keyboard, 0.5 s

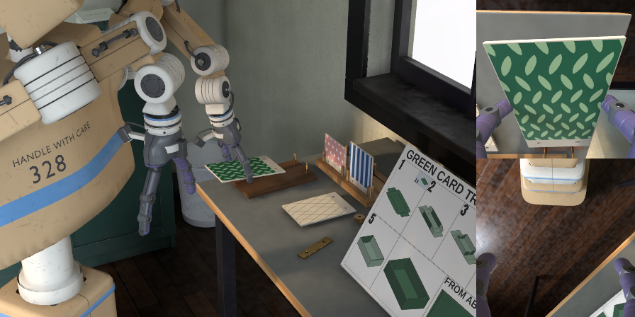R -133 702 1167, 0 100 0, 47 0 88, 126, tips 0 -74 146, 0 74 147. L -18 949 1755, 24 96 13, -47 0 88, 94, tips 0 57 146, 0 -53 147. Base. Camera 1015, -1 46 89, 100 2 0

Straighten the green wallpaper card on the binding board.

R> d1 L> d22 r14 w13 k4 j6 x15
